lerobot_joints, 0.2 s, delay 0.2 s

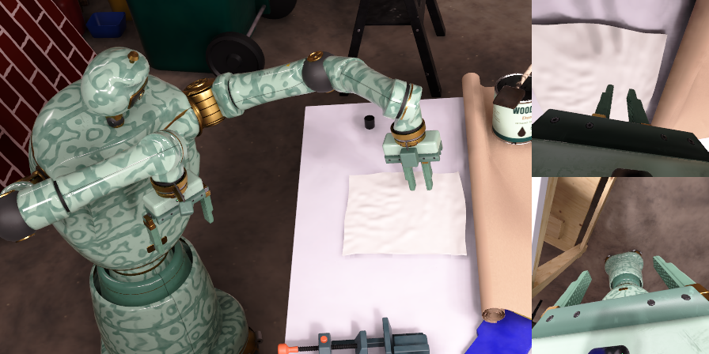R joints 145 20 -96 94 -94 117 -145, 472 -52 1056, 0 0 -100, 0 -100 0, 110. L joints 132 41 -103 54 136 -115 -6, 677 408 1006, 17 6 -98, 81 56 18, 25. Torso joints 164. Camera 1564 -522 2188, -64 40 -66, 62 77 -13
{"right_j1.pos": 145.1, "right_j2.pos": 19.8, "right_j3.pos": -95.6, "right_j4.pos": 94.0, "right_j5.pos": -93.6, "right_j6.pos": 116.9, "right_j7.pos": -145.1, "right_grip.pos": 100, "left_j1.pos": 131.9, "left_j2.pos": 41.2, "left_j3.pos": -103.1, "left_j4.pos": 53.7, "left_j5.pos": 135.8, "left_j6.pos": -115.4, "left_j7.pos": -6.2, "left_grip.pos": 23, "t1.pos": 163.8}

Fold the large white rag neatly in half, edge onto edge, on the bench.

{"right_j1.pos": 145.1, "right_j2.pos": 19.8, "right_j3.pos": -95.6, "right_j4.pos": 94.0, "right_j5.pos": -93.6, "right_j6.pos": 116.9, "right_j7.pos": -145.1, "right_grip.pos": 100, "left_j1.pos": 130.0, "left_j2.pos": 37.4, "left_j3.pos": -99.6, "left_j4.pos": 53.8, "left_j5.pos": 139.1, "left_j6.pos": -119.7, "left_j7.pos": -16.5, "left_grip.pos": 25, "t1.pos": 163.7}
